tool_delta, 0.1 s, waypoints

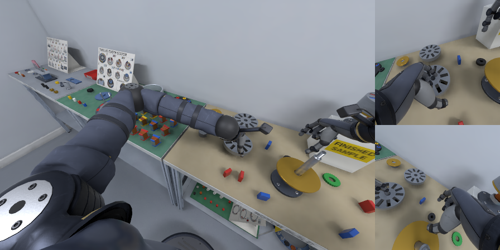R 425 357 294, -24 97 8, 34 1 94, 47, tips 15 4 124, 15 89 126, 7 43 74, -10 41 66, -22 40 59. L 234 438 334, 36 92 -14, -36 0 -93, 47, tips 15 -4 124, 15 -89 125, 6 -44 74, -10 -40 66, -22 -39 60. Base. Camera 522, 0 69 73, 100 0 0

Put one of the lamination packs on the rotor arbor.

R530510514497500511499t500501500i500500499m500500499r500500500l500500500 L475478491496500509499t500500500i501500500m500500500r500500499l500500500 B500500499
